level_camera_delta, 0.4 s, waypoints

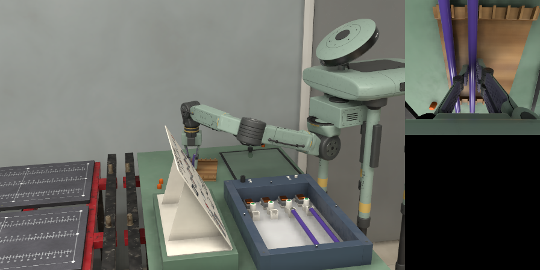R -61 823 2061, 0 100 0, 100 0 -5, 15. Base. Camera 1675, -1 32 95, 100 2 0

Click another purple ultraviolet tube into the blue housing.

R502446497500500500485 B500500500
